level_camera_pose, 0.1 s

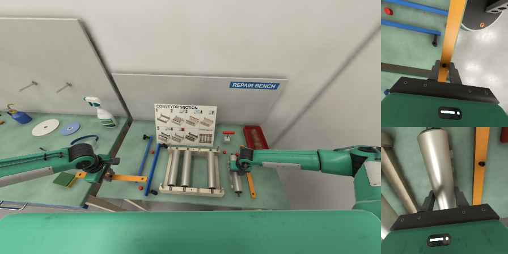R 277 779 294, 0 100 0, 100 0 -7, 49. L -387 620 218, 1 100 1, -6 1 -100, 24. Base. Camera 1674, 0 76 65, 100 0 0
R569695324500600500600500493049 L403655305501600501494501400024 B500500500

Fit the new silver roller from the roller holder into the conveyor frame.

R569693324500600500600500493039 L403655305501600501494501400000
